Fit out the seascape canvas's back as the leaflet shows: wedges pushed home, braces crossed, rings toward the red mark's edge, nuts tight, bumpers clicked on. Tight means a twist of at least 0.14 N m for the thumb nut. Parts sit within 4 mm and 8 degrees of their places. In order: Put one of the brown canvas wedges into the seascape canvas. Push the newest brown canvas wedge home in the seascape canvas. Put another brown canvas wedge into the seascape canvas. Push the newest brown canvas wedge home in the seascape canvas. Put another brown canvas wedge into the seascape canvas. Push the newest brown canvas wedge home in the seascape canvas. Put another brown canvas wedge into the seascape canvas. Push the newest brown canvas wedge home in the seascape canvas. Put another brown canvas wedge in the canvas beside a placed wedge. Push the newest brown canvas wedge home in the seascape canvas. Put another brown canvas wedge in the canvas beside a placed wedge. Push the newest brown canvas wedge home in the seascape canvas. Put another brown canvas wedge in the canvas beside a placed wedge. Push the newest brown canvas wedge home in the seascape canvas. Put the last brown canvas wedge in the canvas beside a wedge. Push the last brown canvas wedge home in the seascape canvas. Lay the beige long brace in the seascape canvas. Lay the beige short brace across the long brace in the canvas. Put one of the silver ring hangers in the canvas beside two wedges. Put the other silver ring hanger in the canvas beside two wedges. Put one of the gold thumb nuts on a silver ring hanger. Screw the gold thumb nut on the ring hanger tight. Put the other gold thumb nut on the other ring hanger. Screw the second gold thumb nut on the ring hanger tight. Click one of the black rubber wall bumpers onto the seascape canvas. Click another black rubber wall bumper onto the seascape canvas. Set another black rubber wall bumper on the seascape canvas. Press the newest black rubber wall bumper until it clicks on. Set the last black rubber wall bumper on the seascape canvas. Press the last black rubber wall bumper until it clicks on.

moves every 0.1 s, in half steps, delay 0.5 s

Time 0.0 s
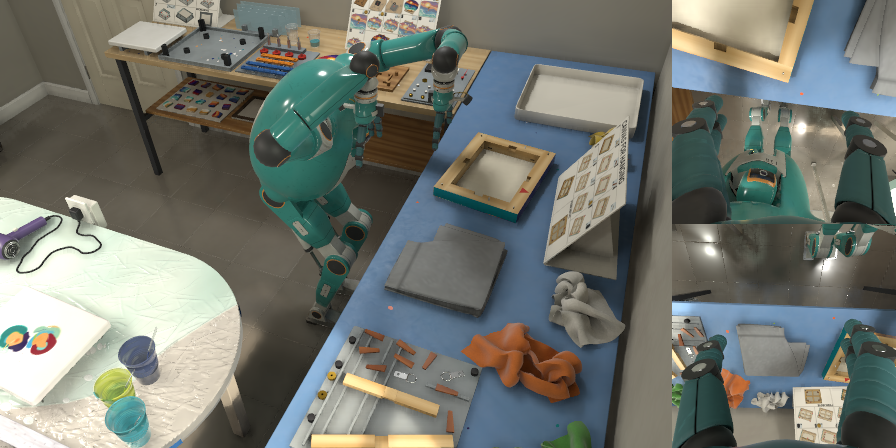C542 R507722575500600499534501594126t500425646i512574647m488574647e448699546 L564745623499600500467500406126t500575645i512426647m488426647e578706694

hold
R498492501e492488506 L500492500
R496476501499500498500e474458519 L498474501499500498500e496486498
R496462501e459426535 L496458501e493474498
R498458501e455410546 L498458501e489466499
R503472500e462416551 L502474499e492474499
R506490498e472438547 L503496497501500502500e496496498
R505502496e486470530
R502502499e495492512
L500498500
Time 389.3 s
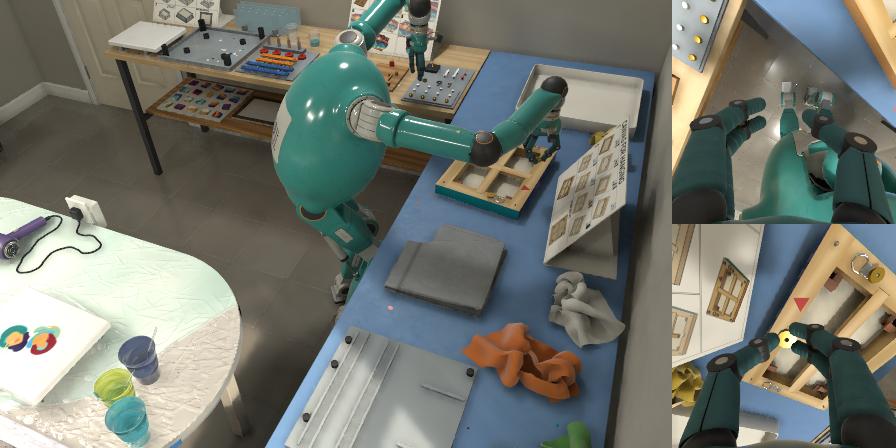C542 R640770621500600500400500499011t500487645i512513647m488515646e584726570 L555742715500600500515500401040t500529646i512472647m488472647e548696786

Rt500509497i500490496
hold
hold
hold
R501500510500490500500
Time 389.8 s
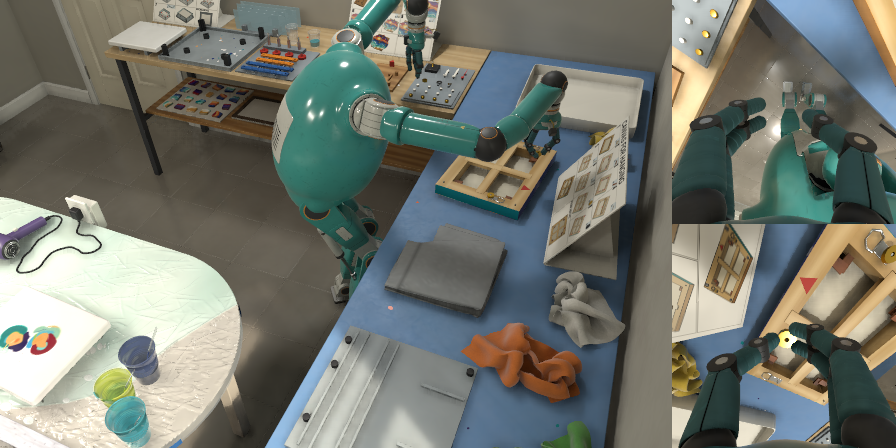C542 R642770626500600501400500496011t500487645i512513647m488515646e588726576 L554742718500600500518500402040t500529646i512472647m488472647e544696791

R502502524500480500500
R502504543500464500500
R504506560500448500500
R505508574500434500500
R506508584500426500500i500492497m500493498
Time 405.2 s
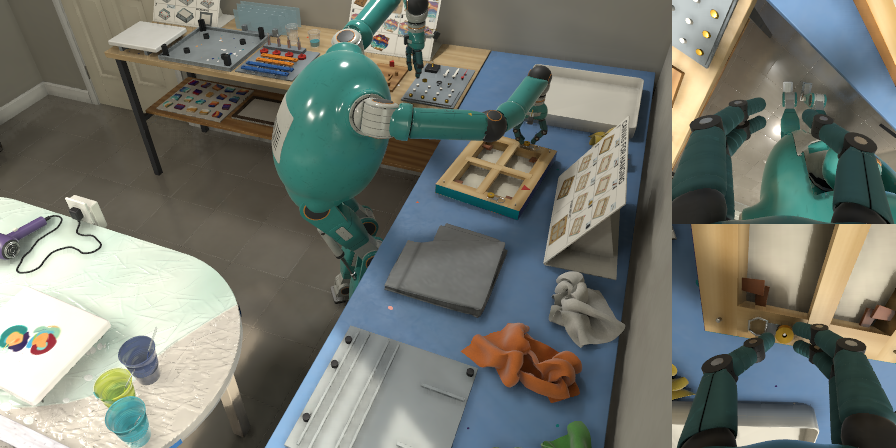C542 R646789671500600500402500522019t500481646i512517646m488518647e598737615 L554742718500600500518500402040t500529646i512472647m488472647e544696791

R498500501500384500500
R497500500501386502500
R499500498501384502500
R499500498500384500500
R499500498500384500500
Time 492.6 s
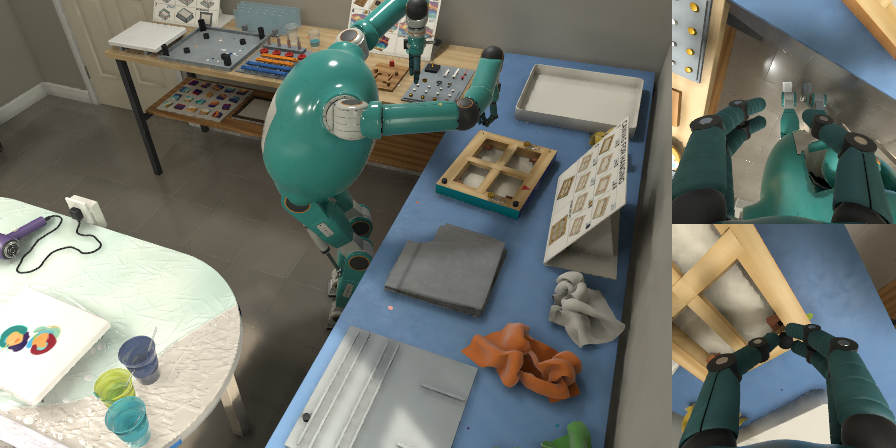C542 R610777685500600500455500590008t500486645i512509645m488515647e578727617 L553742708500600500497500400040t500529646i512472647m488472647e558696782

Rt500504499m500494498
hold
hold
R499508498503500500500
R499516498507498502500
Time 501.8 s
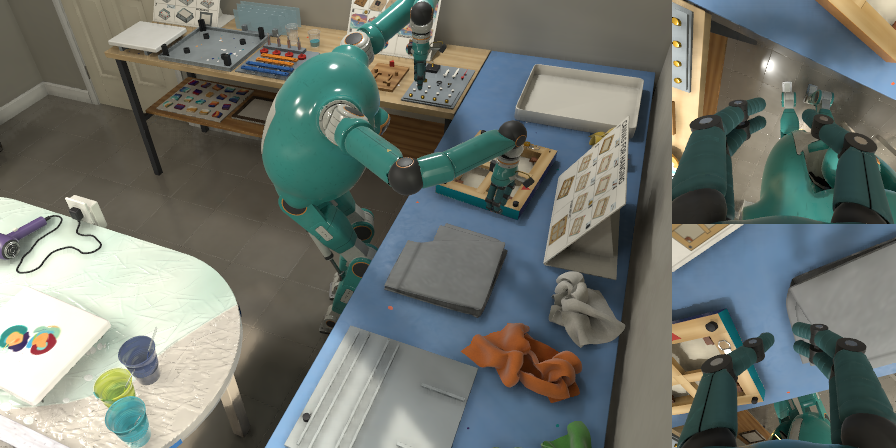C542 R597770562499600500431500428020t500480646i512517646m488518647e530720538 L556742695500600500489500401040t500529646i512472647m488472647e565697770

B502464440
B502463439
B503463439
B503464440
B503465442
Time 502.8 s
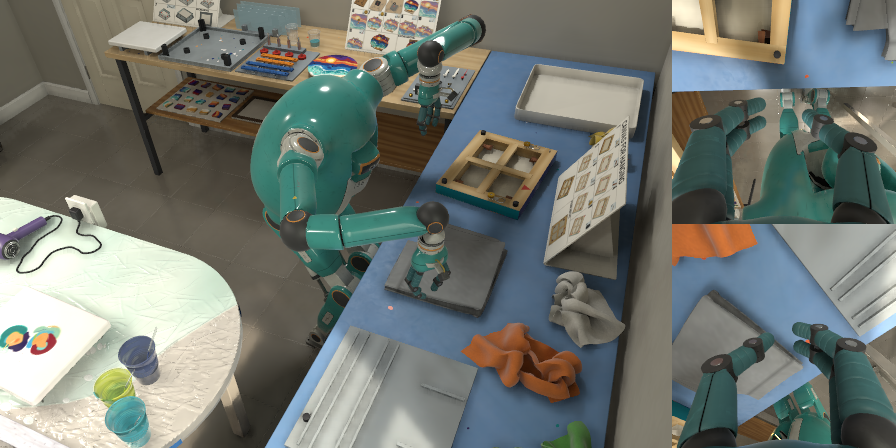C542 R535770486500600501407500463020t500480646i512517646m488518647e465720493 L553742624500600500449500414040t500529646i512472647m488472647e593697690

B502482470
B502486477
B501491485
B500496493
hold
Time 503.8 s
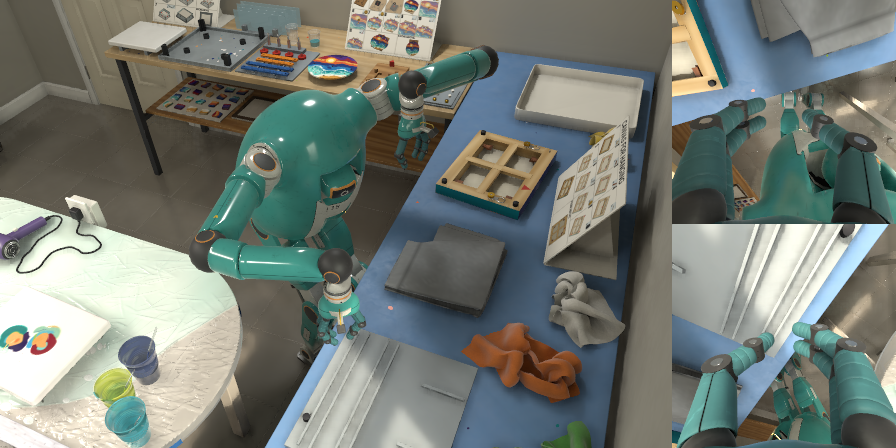C542 R486770457500600501401500487020t500480646i512517646m488518647e416720480 L538742586500600500429500429040t500529646i512472647m488472647e592697636

R499500498500498500500i500501501
R495502491500492500500t500497500i500504501m500503500
R486504480500484500500i500504500
R474504464500468500500
R461506449500454500500
R454510437500444500500
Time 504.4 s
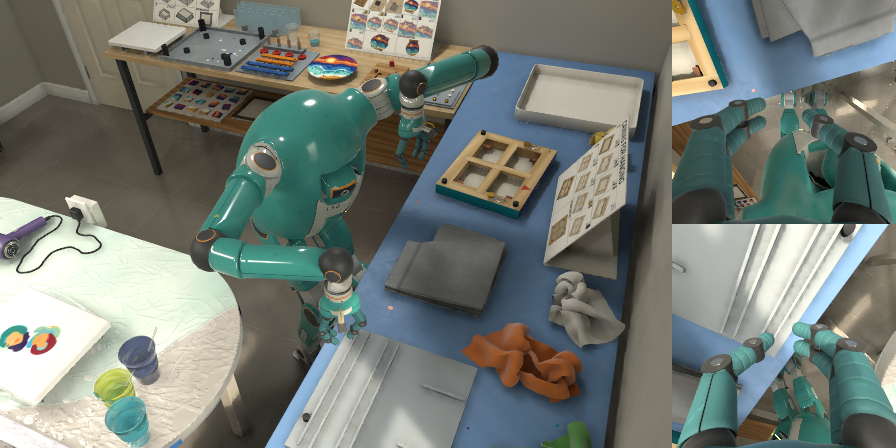C542 R486770457500600501401500487020t500480646i512517646m488518647e416720480 L538742587500600500429500429040t500529646i512472647m488472647e592697636

R450514429499438498500
R453522432499446498500
R457530440500458500500
R463542447500474500500
R471548457499488498500
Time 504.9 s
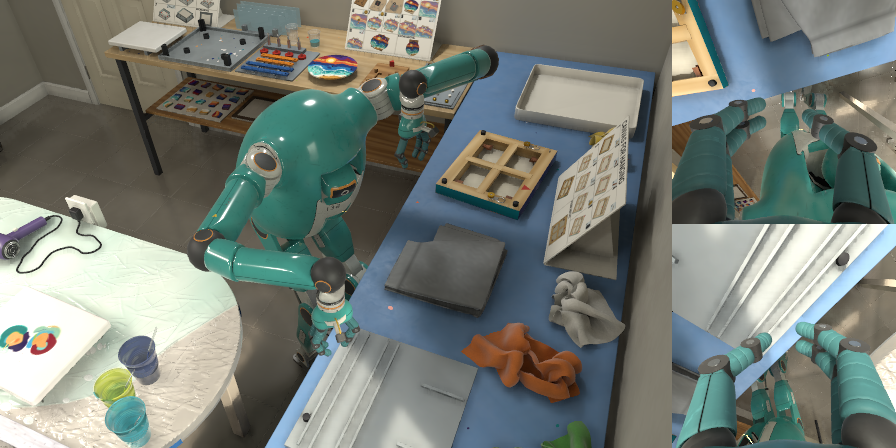C542 R481771450499600501407500464026t500478646i512521647m488521647e414720480 L538742587500600500429500429040t500529646i512472647m488472647e592697636

R474548464497494500500
R478542471498498501500
R486530480
R492518488
R495508494
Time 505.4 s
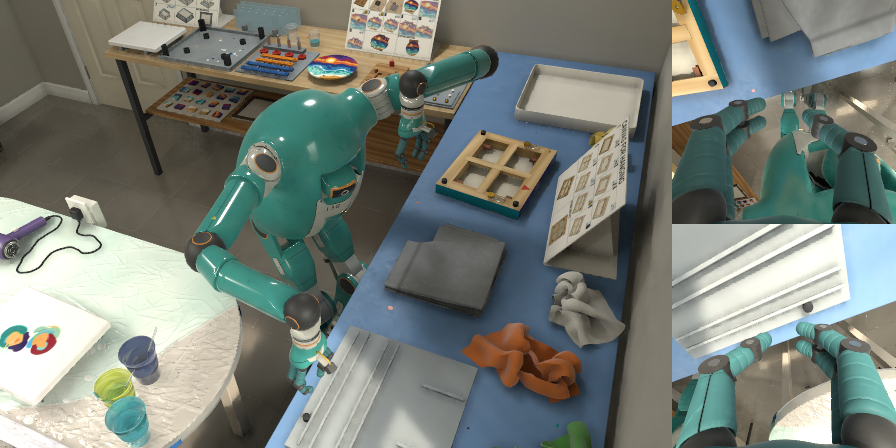C542 R469778432500600501430500428027t500478646i512521646m488521647e413723481 L538742587500600500429500429040t500529646i512472647m488472647e592697636

hold
R500500500
hold
hold
hold
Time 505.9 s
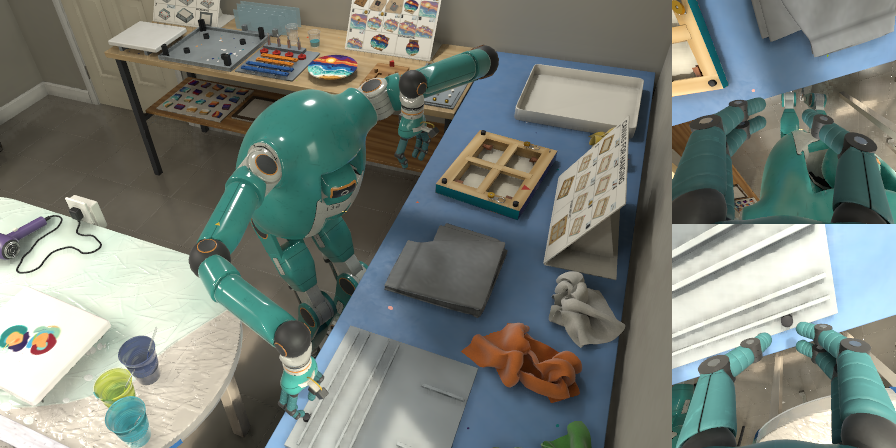C542 R464788425500600500432500427027t500478646i512521646m488521647e414727480 L538742586500600500429500429040t500529646i512472647m488472647e592697636

R500512500t500503499i500499500m500497499
R499526498t500506498i500496499m500495498
R499536498t500502499i500499500m500498499
R499538498499502498500t500505499i500496499m500496499
R499530498t500498501i500500501m500501501
R500520500
R500512500
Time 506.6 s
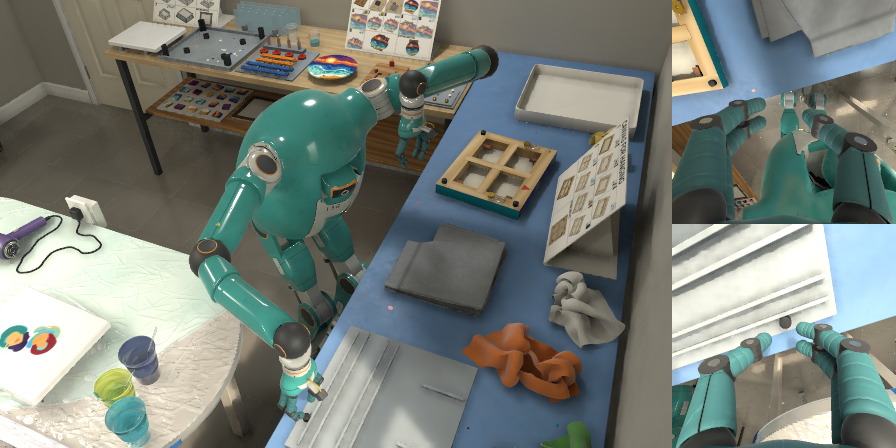C542 R464790425500600500432500427026t500478646i512521646m488521647e414728480 L538742587500600500429500429040t500529646i512472647m488472647e592696636

R502508499
R502506499m500501500
hold
Rt500498501
R503502500
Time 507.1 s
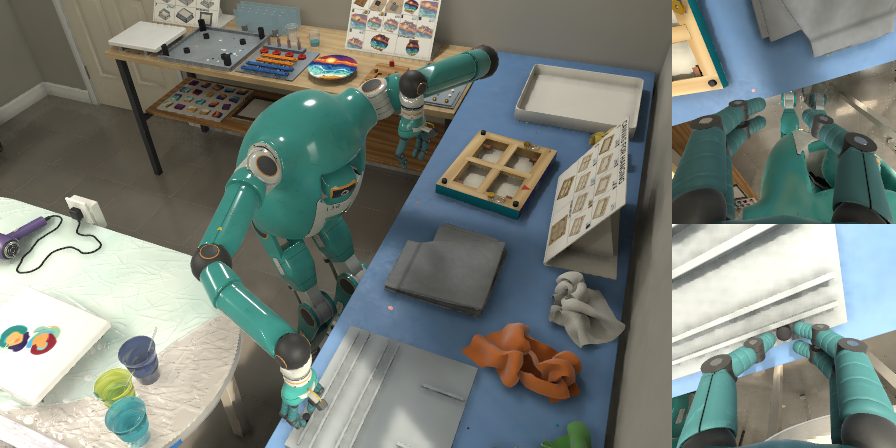C542 R463798424500600500431500427020t500481645i512519647m488518646e414731480 L538742587500600500429500429040t500529646i512472647m488472647e592697636

Rt500502501i500495500m500496500
Rt500504501i500494500m500495500
Ri500494499m500495500
Rt500504500i500495499m500495500
Rt500504498m500498499
Rt500507497i500493498m500496498
Rt500510495i500490496m500494497
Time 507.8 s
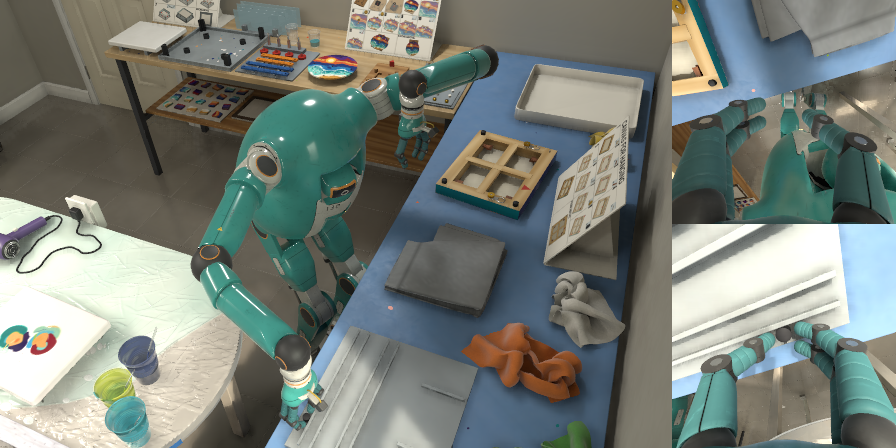C542 R463799424501600500431500427020t500482645i512519647m488518647e414731480 L538742587500600500429500429040t500529646i512472647m488472647e592697636

hold
R500502500t500508497i500489496m500496499
R500504500i500488496
hold
hold
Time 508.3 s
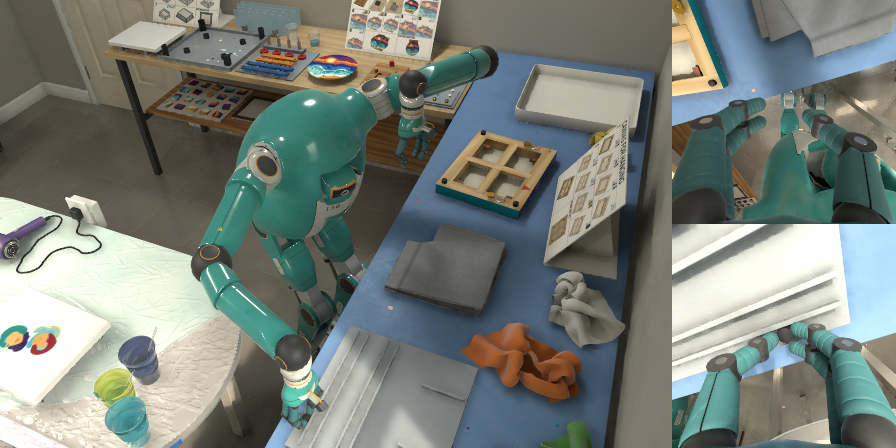C542 R463799424500600499431500427010t500486645i512515647m488512646e414731480 L538742587500600500429500429040t500529646i512472647m488472647e592697636

hold
hold
hold
hold
R500498500
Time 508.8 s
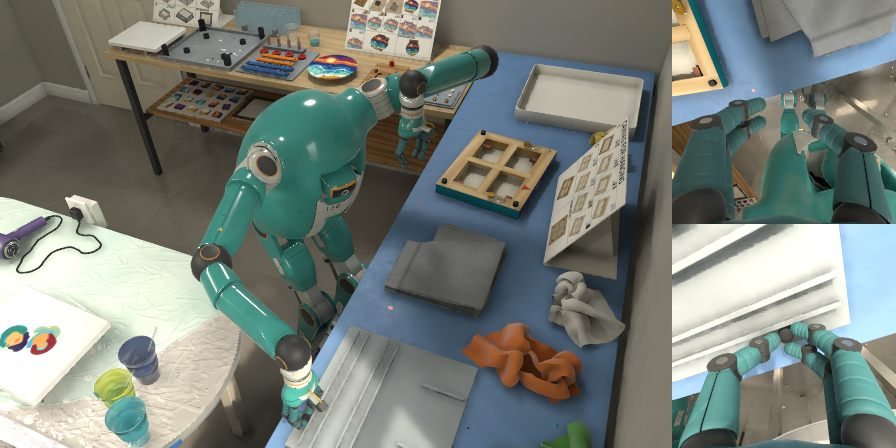C542 R463799424501600499431500427006t500488644i512515647m488507644e414731480 L538742587500600500429500429040t500529646i512472647m488472647e592696636

R502494499
R503480500t500506498
R505462503t500504499i500490496m500501500
R513448510
R526442518
R542446530501498502500t500504499i500493498m500502501
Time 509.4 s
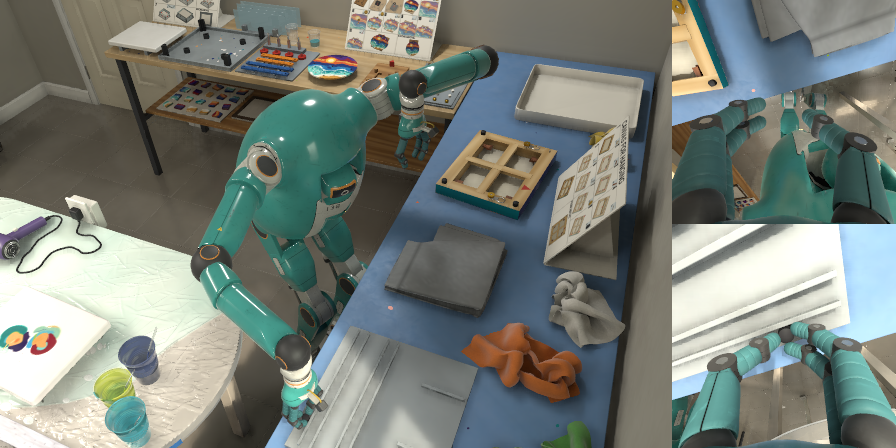C542 R463799424500600499431500427006t500488644i512515647m488507644e414731480 L538742587500600500429500429040t500529646i512472647m488472647e592697636

R555452540t500503499i500494498m500503501
R566460546
R571464550500498500500
R574464550
R571464550502498499500
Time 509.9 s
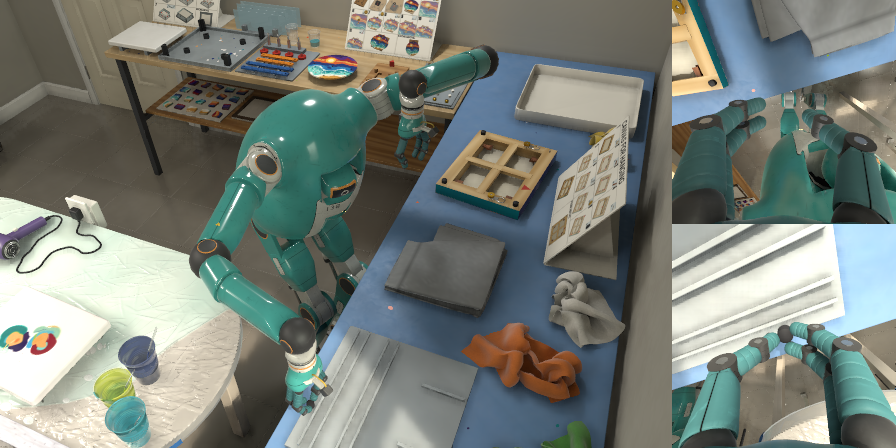C542 R468787427500600499431500427007t500487645i512514647m488508644e414727480 L538742587500600500429500429040t500529646i512472647m488472647e592696636

R563468543503498500500
R554474538
R540482529
R526488518
hold
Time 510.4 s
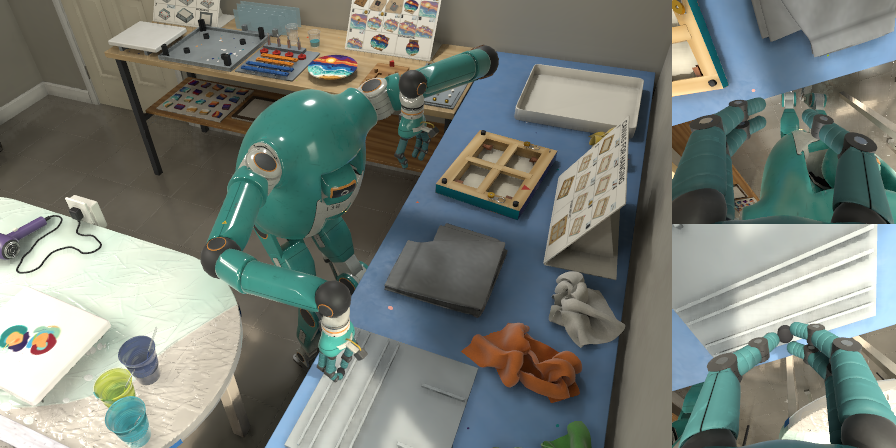C542 R487776441500600499433500426009t500486645i512514647m488510645e421725479 L538742587500600500429500429040t500529646i512472647m488472647e592697636

R501498502
hold
R500500500
hold
B500502504
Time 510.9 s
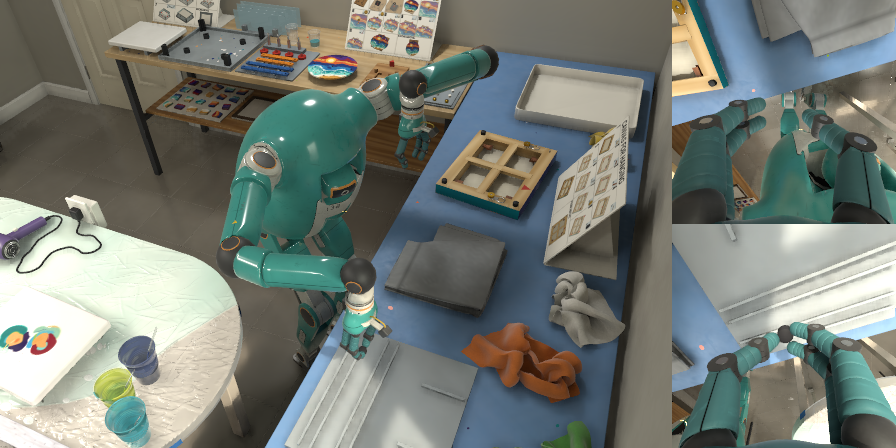C542 R498770449500600500433500425009t500486645i512514647m488510645e430724478 L538742587500600500429500429040t500529646i512472647m488472647e592697636

B501505512
B502508521
B503511529
B504515537
B504518544
B505520551
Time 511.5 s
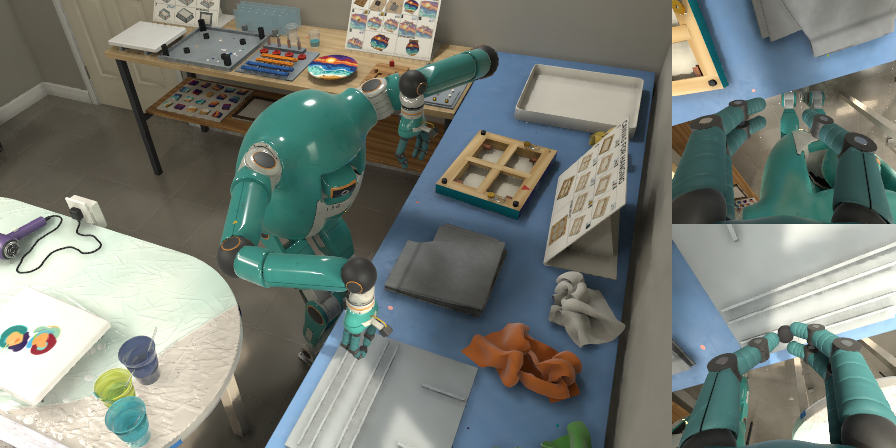C542 R499770449500600500434500425009t500486645i512514647m488510645e431724478 L538742587500600500430500429040t500529646i512472647m488472647e592697637

B505523558
B505525563
B506527568
B506529572
B506530576
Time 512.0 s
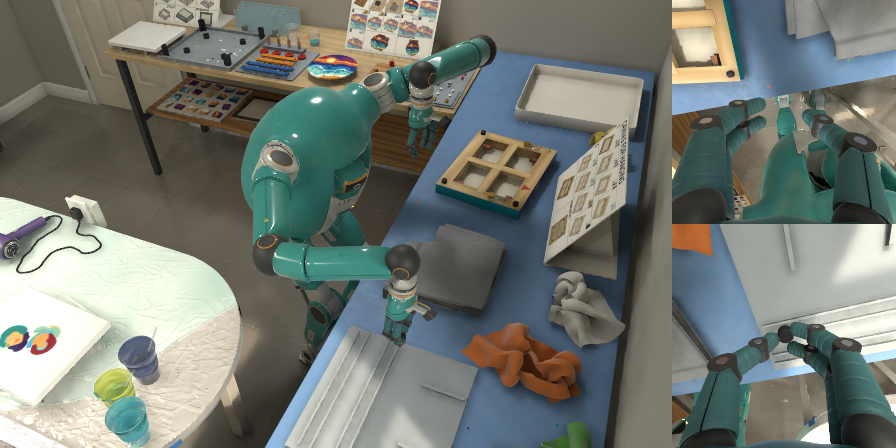C542 R524770459500600501443501418009t500486645i512514647m488510645e454724479 L547742600500600500439500421040t500529646i512472647m488472647e594696657

B506531578
R498500501499500498500 B507532580
B507533581
B506532581
B506531579
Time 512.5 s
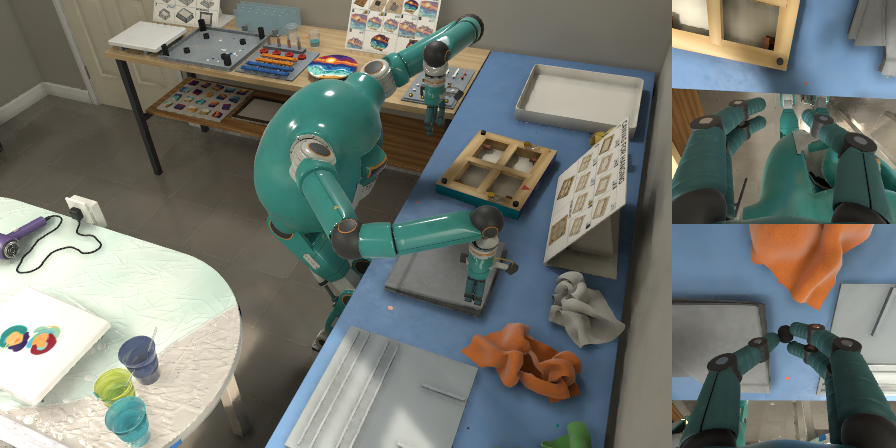C542 R573770488500600501465500406009t500486645i512514647m488510645e499724490 L559742631500600500460500408040t500529646i512472647m488472647e591696697

B506530576
B506529573
B506528570
B506527566
B505524561
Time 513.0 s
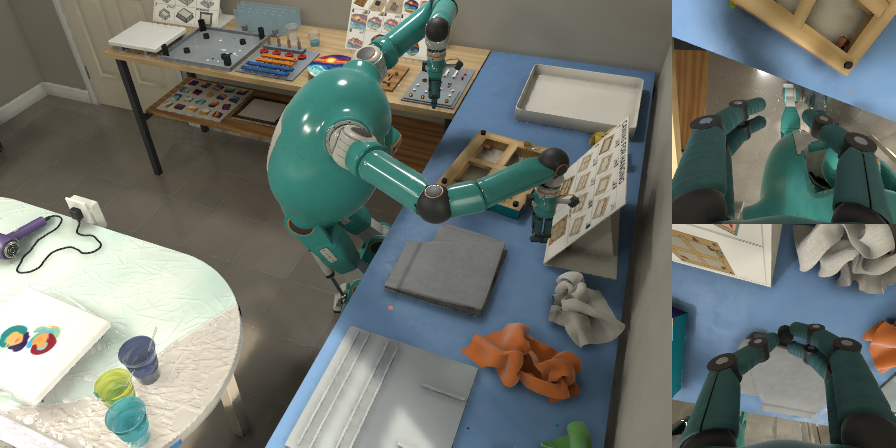C542 R620770539500600500496500400009t500486645i512514647m488510645e549724519 L564742671500600500490500400040t500529646i512472647m488472647e574697744

B504521554
B504519547
B504516540
B503512532
B503509524
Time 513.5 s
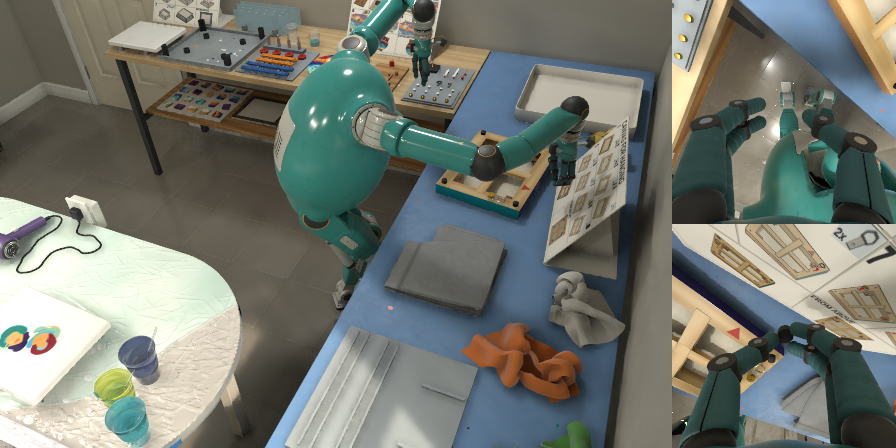C542 R647770596500600500524500403009t500486645i512514647m488510645e585724557 L557742707500600500518500402040t500529646i512472647m488472647e546697780

B502506516
B501503508
hold
hold
hold
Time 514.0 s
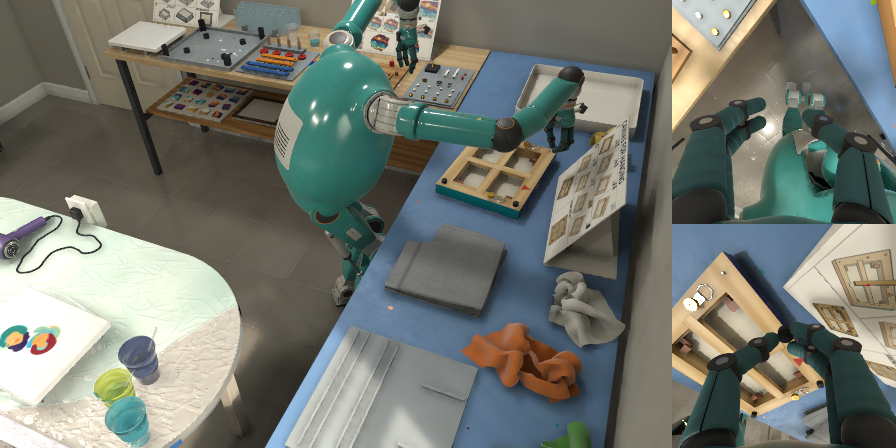C542 R656770634500600500540500408009t500486645i512514647m488510645e601724585 L548742728500600500535500406040t500529646i512472647m488472647e525697798

hold
hold
R502502509
R506506519
R510512533500498500500
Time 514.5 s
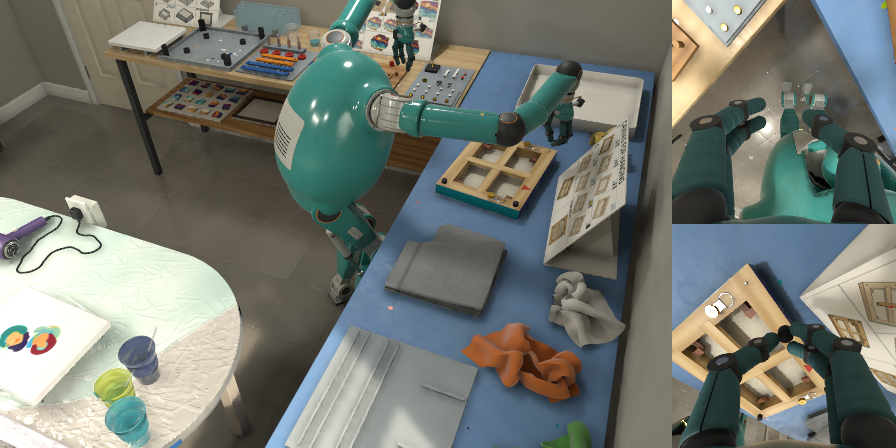C542 R657770641500600500543500410009t500486645i512514647m488510645e604724590 L546742731500600500538500407040t500529646i512472647m488472647e521697800

R514520544
R513528549
R513534549
R512536542
R509534532
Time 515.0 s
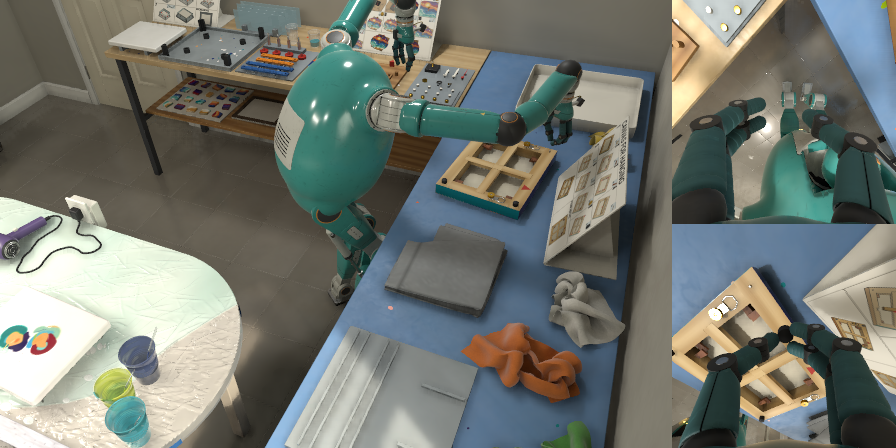C542 R658771644500600500543500410009t500486645i512514647m488510645e605725591 L546742731500600500538500407040t500529646i512472647m488472647e521697800

R505524522
R503516513
R501508504
hold
hold
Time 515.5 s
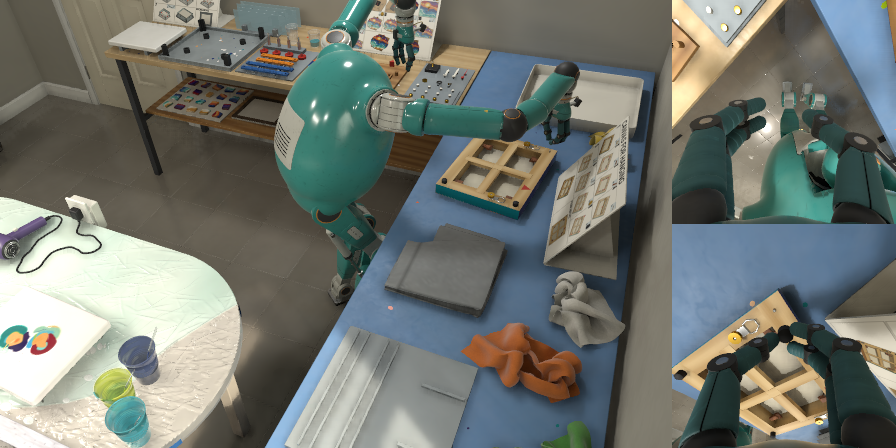C542 R661779656500600500544500410009t500486645i512514647m488510645e609729602 L546742731500600500538500407040t500529646i512472647m488472647e521697800

hold
R503508503499498498500
R505516506497498500500
R506524510497498500500
R506524510499496498500
R502520506
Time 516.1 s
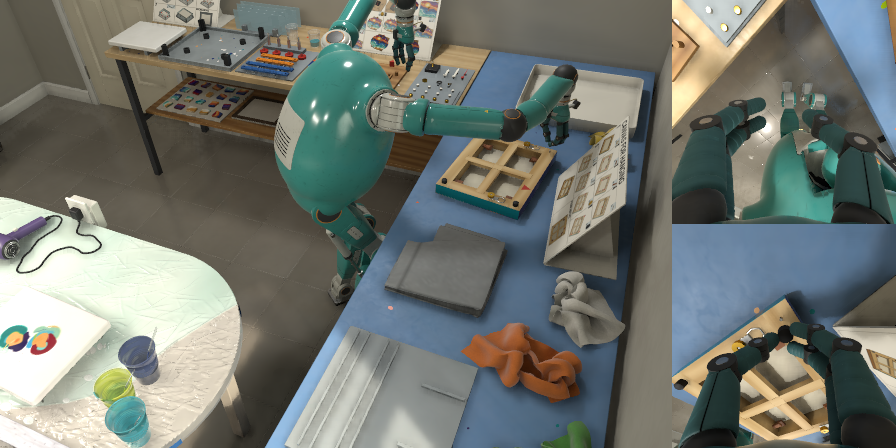C542 R661783659500600501543500410009t500486645i512514647m488510645e609731605 L546742731500600500538500407040t500529646i512472647m488472647e521696800

R498512501
hold
hold
hold
R500502500
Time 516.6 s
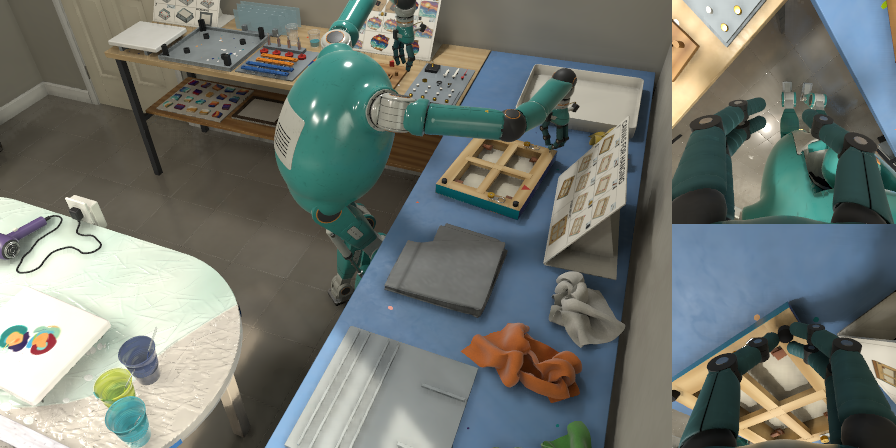C542 R663788661501600499546499411009t500486645i512514647m488510645e610733608 L546742731500600500538500407040t500529646i512472647m488472647e521697800

R499504498
R499506498500502500500
R499506498
R499506498
R500504500
R500504500
R500506500
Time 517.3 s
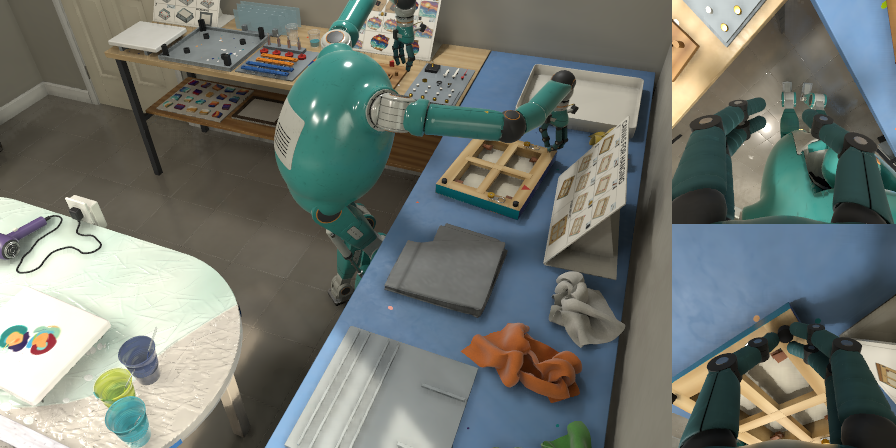C542 R662789660501600499546499411009t500486645i512514647m488510645e610734608 L546742731500600500538500407040t500529646i512472647m488472647e521697800

hold
hold
hold
Rt500502499i500497499
Rt500501500i500499500
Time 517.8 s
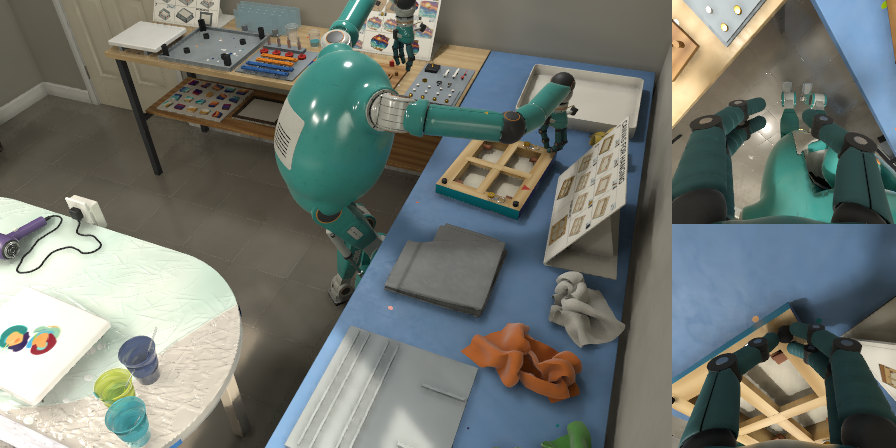C542 R662790660501600499545499411009t500486645i512514647m488510645e610735608 L546742731500600500538500407040t500529646i512472647m488472647e521697800

Rt500499500i500502500m500502500
Rt500497500i500503500m500503500
Rt500496500i500503500m500504500
hold
Rm500503501
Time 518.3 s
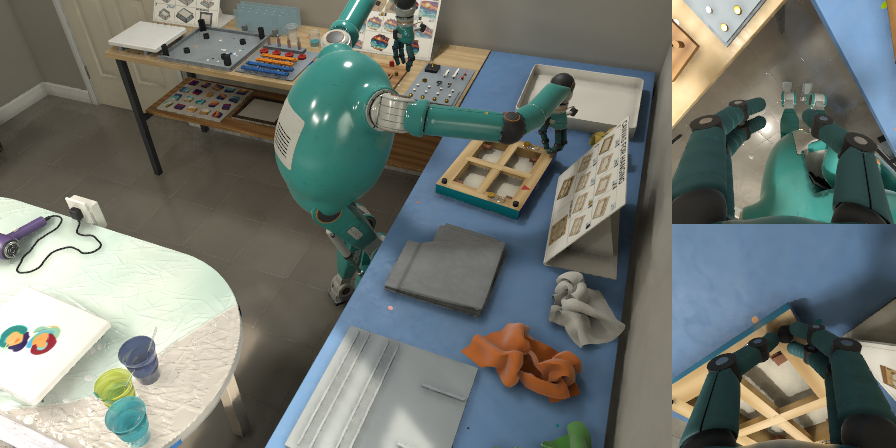C542 R662791660501600499545499411009t500486645i512514647m488510645e609735608 L546742731500600500538500407040t500529646i512472647m488472647e521697800

Rt500499500m500503501
Rm500503501
hold
R500496500
R500492500
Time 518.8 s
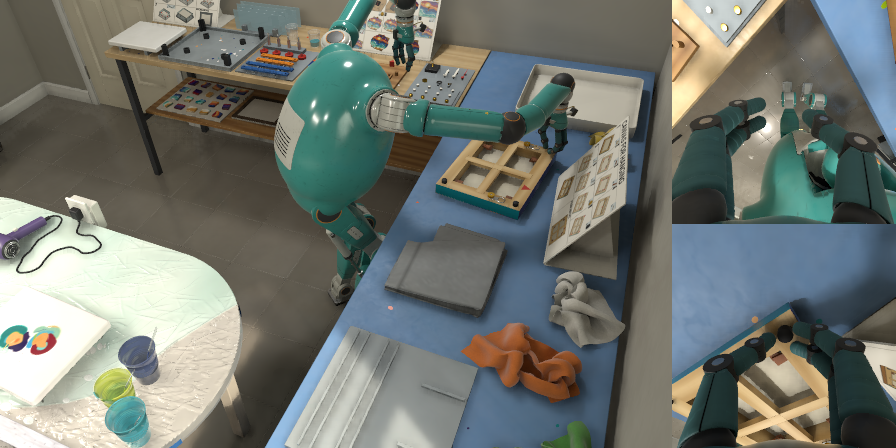C542 R662791660501600499545499411018t500482646i512518647m488515645e609735608 L546742731500600500538500407040t500529646i512472647m488472647e521697800

R502486499501500502500
R503480497
R508482491503500500500
R514490480
R516498476503500500500
R513504484
R508508491
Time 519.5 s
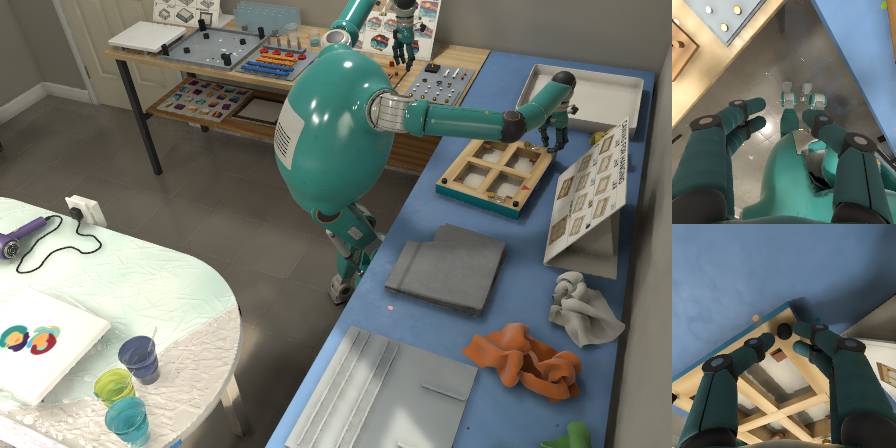C542 R662789660500600499545499411019t500481646i512518647m488517646e610734608 L546742731500600500538500407040t500529646i512472647m488472647e521697800

R503510497
R500508500
R499506498
R499506498
Rt500499500
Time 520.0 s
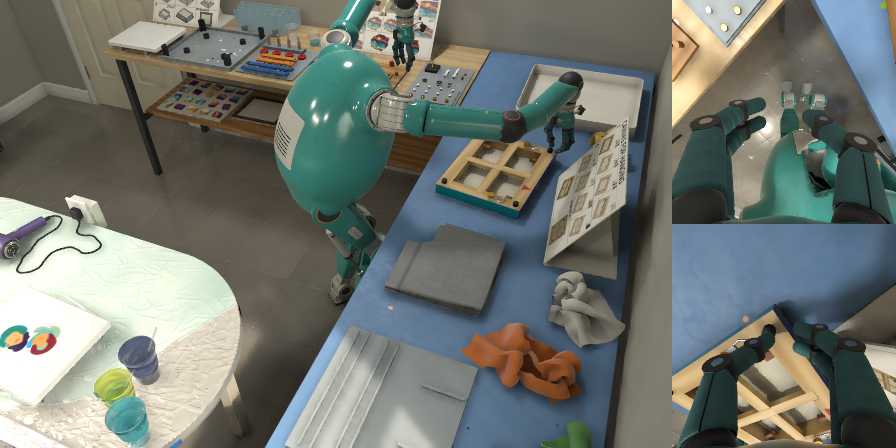C542 R666787656500600501545501411019t500481646i512518647m488517646e609733606 L546742731500600500538500407040t500529646i512472647m488472647e521697800

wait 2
R500494500t500490500i500508499m500509500
R497480500t500484500i500512499m500513500
R489462499t500487500
R475450498t500495500i500506500
R456446498
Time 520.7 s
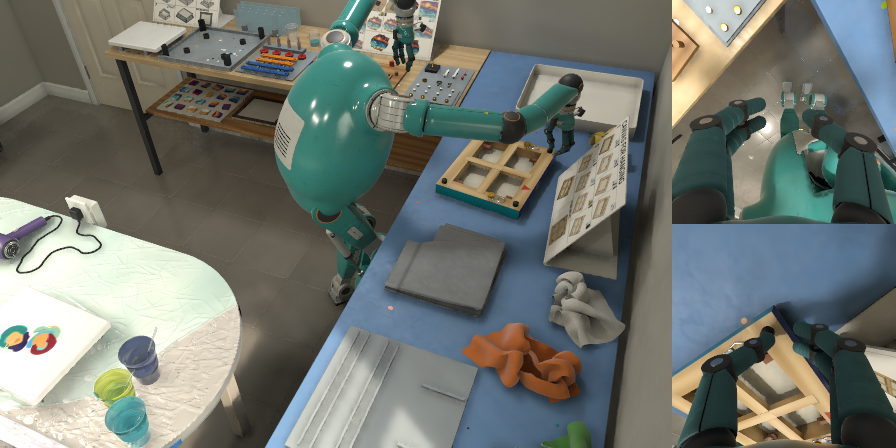C542 R666788656500600502545501411019t500481645i512518647m488517646e609733606 L546742731500600500538500407040t500529646i512472647m488472647e521697800

R442444497
R430448494t500501500
R422452495500500503500
R420454495
R420454495
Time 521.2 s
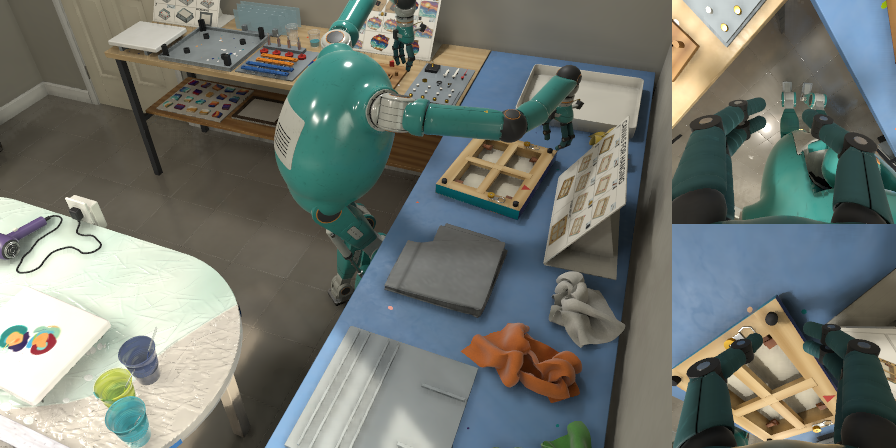C542 R662780655501600501545501411045t500468645i512529646m488530646e609730603 L546742731500600500538500407040t500529646i512472647m488472647e521697800

R426458497498500501500
R439466497
R456476498
R475484498e495482494
R487492500e496484495
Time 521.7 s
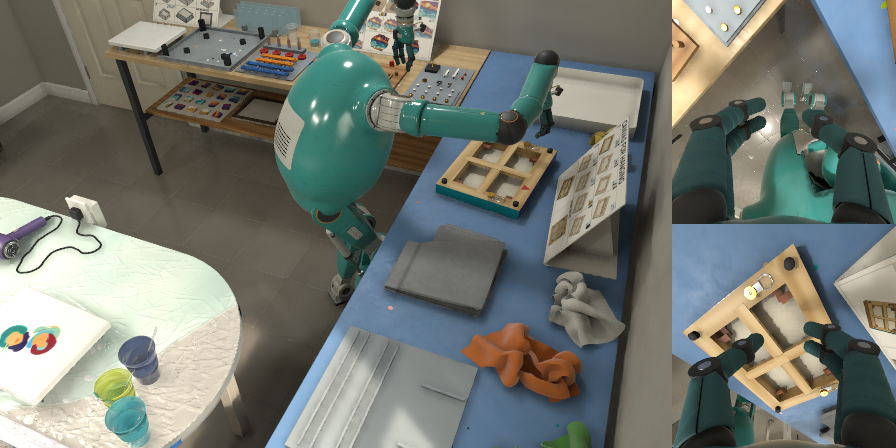C542 R641766654501600501545501411044t500469645i512529646m488530646e605724591 L546742731500600500538500407040t500529646i512472647m488472647e521697800

hold
hold
hold
hold
hold
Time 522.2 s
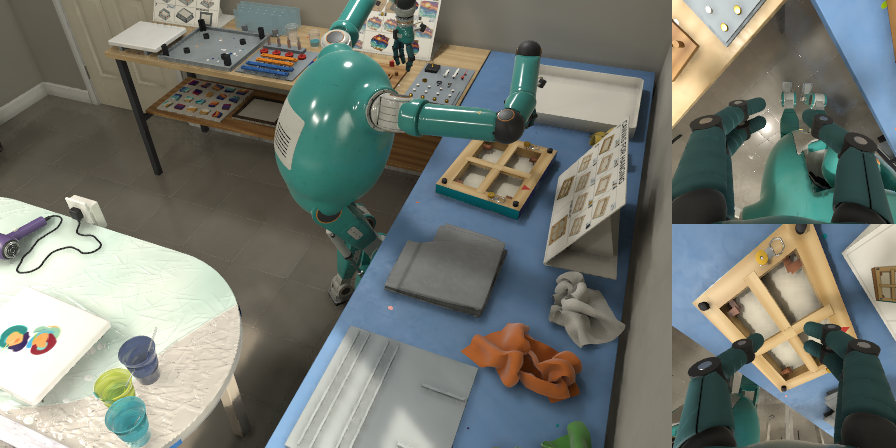C542 R629758653501600500545500411044t500469645i512529646m488530646e601719586 L546742731500600500538500407040t500529646i512472647m488472647e521697800

hold
hold
hold
hold
hold
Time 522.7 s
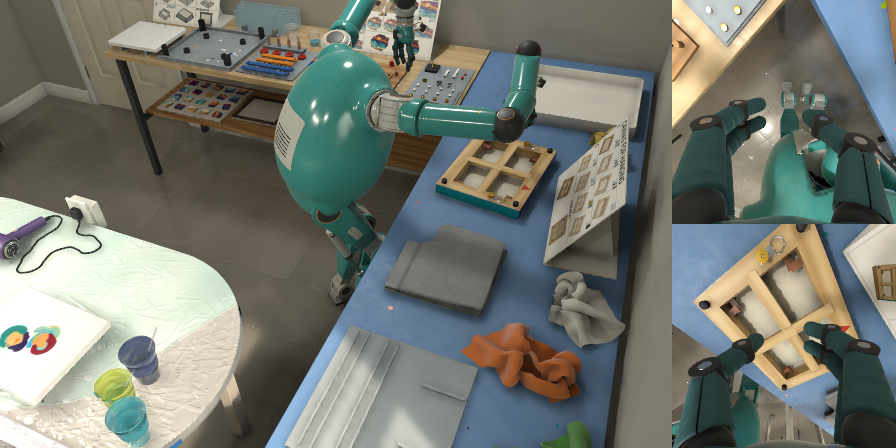C542 R628758653500600500545500411044t500469645i512529646m488530646e601718586 L546742731500600500538500407040t500529646i512472647m488472647e521697800

hold
hold
hold
hold
hold
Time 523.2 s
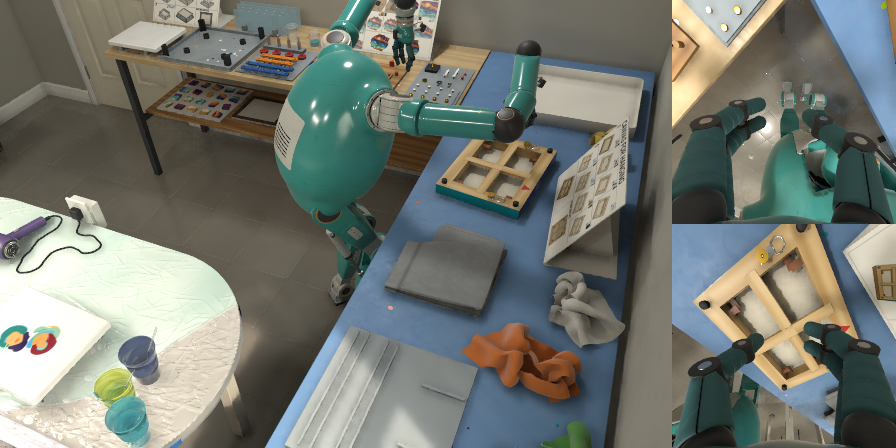C542 R628758653500600500545500411044t500469645i512529646m488530646e601718586 L546742731500600500538500407040t500529646i512472647m488472647e521697800

done
